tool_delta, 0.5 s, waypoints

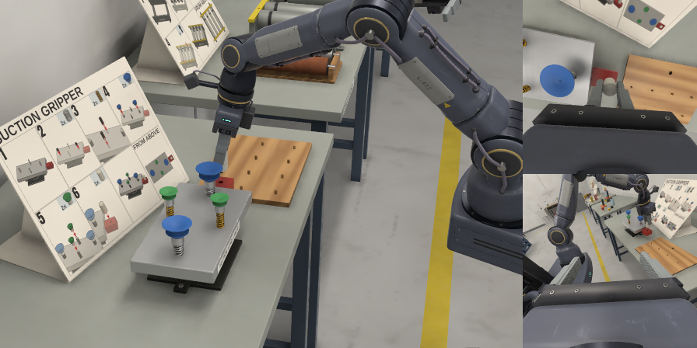R 352 631 1831, -43 27 -86, -85 20 49, 110. L -73 818 1528, -21 98 3, 13 0 99, 25. Camera 951, 0 49 87, 100 -1 0

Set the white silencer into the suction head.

R500500500500500500500 L497495512500500500492
